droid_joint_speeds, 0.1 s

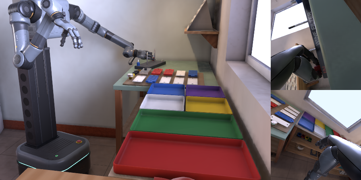R joints 11 18 -3 143 14 -115 20, 453 -247 1042, 0 0 -100, 100 0 0, 96, tips 17 -13 122, 29 106 123, 6 107 125, -18 107 121. L joints -13 68 -9 62 -146 -34 151, 508 661 843, 72 64 -27, -70 67 -27, 7, tips 17 -28 124, 25 -58 125, 6 -45 63, -14 -43 56. Torso joints 666. Base. Camera 1394 -1301 1198, -45 85 -28, 88 47 0

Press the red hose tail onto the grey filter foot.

[-0.03, 0.00, 0.01, 0.02, 0.00, 0.02, -0.01, 0.00, 0.000, 0.000, 0.000, 0.000, 0.000, 0.000, 0.000, 0.000, 0.000, 0.000, 0.000, 0.000, -0.03, 0.08, -0.06, 0.04, 0.17, -0.02, -0.08, 1.00, -0.015, 0.023, 0.001, 0.000, -0.022, 0.009, 0.000, 0.000, 0.000, 0.000, 0.000, 0.000, 0.005, 0.000, 0.000, 0.00]
